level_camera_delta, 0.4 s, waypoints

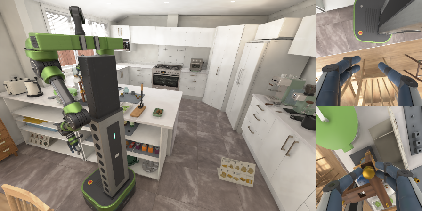R -953 452 1671, 0 100 1, 56 -1 83, 28, tips 0 -24 144, 12 21 146, -12 22 146. L -631 835 800, 0 100 0, 86 0 -51, 40, tips 0 29 145, 12 -28 146, -12 -28 146. Base. Camera 1675, 2 44 90, 100 -4 0

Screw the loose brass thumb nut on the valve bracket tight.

R500497498499481500495t500498501i500494500m500494500 L500500500500501501499t500500500i500500500m500500500 B499500500
